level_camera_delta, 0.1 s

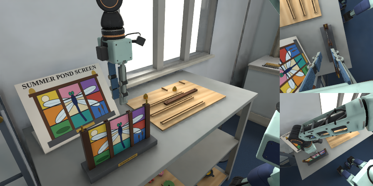R -75 266 507, 0 100 0, 61 0 -80, 36. Base. Camera 504, -1 46 89, 100 3 0

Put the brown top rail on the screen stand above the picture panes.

R540500547499501499500 B500500500
